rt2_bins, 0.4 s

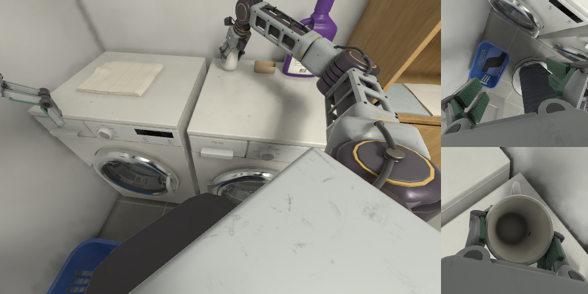R 728 -596 66, 49 -8 -87, -17 -99 -1, 70. L 494 117 186, 0 0 -100, 0 -100 0, 112. Camera 87 -49 422, 50 -38 -78, -61 -79 0

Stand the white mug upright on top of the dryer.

0 128 126 120 128 128 128 144 128 128 128 128 128 128 0
